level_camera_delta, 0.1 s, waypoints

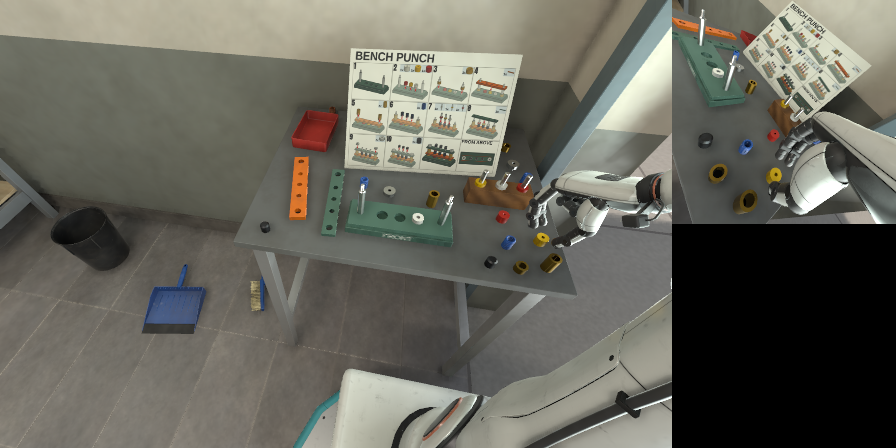R 475 550 427, -1 100 0, -33 0 95, 38, tips 21 36 177, 34 96 178, 9 96 178, -14 57 94, -31 55 84. Base. Camera 597, 0 78 63, 100 0 0

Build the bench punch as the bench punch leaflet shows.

R499513500500500499501t500500500i500501500m500500500r500500499l500500500 B500500500
